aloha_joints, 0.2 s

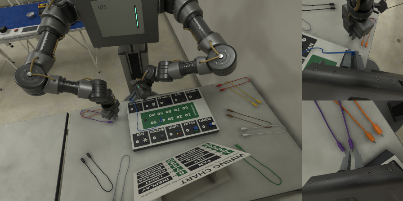R joints 78 14 -115 107 -66 -18 117, 403 -113 31, 0 0 -100, -90 44 0, 13. L joints 78 25 -120 129 -16 -41 -94, 361 -1 126, 20 -65 -73, -95 -30 0, 11. Torso joints 795. Base. Camera 862 130 831, -57 -2 -82, 5 100 -6
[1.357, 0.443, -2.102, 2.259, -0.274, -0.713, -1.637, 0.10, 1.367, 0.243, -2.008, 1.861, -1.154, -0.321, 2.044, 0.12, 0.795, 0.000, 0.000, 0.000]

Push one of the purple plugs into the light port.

[1.287, 0.430, -2.108, 2.186, -0.218, -0.701, -1.721, 0.00, 1.350, 0.238, -2.016, 1.837, -1.140, -0.333, 2.024, 0.12, 0.796, 0.000, 0.000, 0.000]
